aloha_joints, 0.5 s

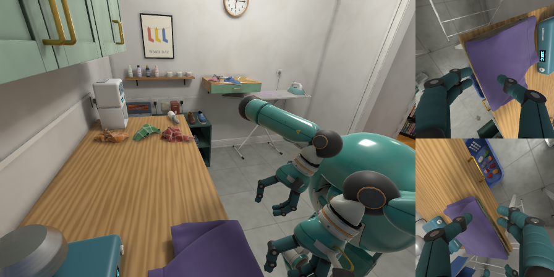R joints 141 46 -80 111 95 -101 -46, 463 -37 1015, 39 -21 -90, -67 60 -44, 43, tips 0 -31 145, 12 29 146, -12 30 147. L joints 134 71 -84 108 -86 74 35, 566 123 1013, 42 -15 -90, 74 -52 43, 44, tips 0 31 145, 12 -30 146, -12 -30 147. Torso joints 373. Base. Camera 818 254 1433, -40 -80 -44, -90 43 3
[2.346, 1.236, -1.471, 1.888, -1.506, 1.288, 0.617, 0.35, 0.000, 0.031, 0.145, 0.012, -0.030, 0.146, -0.012, -0.030, 0.147, 2.454, 0.797, -1.389, 1.933, 1.655, -1.766, -0.809, 0.34, 0.000, -0.031, 0.145, 0.012, 0.029, 0.146, -0.012, 0.030, 0.147, 0.373, 0.000, 0.000, 0.000]

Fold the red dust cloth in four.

[2.369, 1.058, -1.461, 1.576, -1.324, 1.440, 0.201, 0.35, 0.000, 0.031, 0.145, 0.012, -0.030, 0.146, -0.012, -0.030, 0.147, 2.442, 0.810, -1.329, 1.837, 1.819, -1.771, -0.674, 0.34, 0.000, -0.031, 0.145, 0.012, 0.030, 0.146, -0.012, 0.030, 0.147, 0.374, 0.000, 0.000, 0.000]
